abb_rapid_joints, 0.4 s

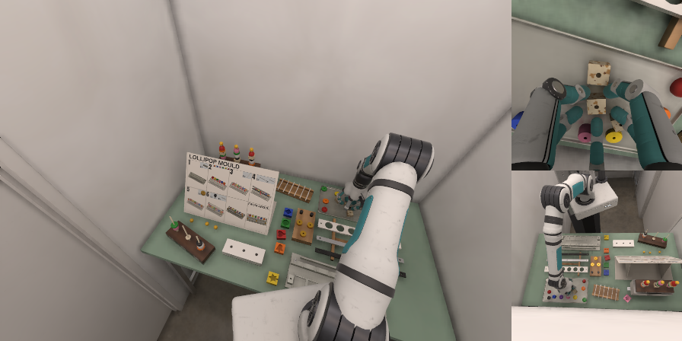R joints 36 56 84 0 40 -63, 549 -359 29, 1 0 -100, 90 44 1, 41, tips 0 -28 146, 27 -9 147, 17 23 146, -17 23 147, -27 -9 147. Torso joints 780. Base. Camera 23 173 878, 69 -10 -72, -14 -99 0
MoveAbsJ [36.4,55.6,84.2,0.5,39.9,-63.2], vmax, fine, tool0;
g_MoveTo 40.6;
Set_thumb [0.0,-27.9,146.1];
Set_index [26.9,-9.2,146.8];
Set_middle [16.8,23.1,146.2];
Set_ring [-16.6,23.1,146.9];
Set_little [-27.1,-8.9,146.8];
Set_torso [780.0];
Set_base [0.0,0.0,0.0];

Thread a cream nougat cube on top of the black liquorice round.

MoveAbsJ [36.4,56.4,83.8,0.5,39.4,-63.1], vmax, fine, tool0;
g_MoveTo 40.9;
Set_thumb [0.0,-28.0,146.1];
Set_index [26.8,-9.2,146.8];
Set_middle [16.9,23.1,146.2];
Set_ring [-16.4,23.2,146.9];
Set_little [-27.0,-8.9,146.9];
Set_base [0.1,-0.1,0.0];
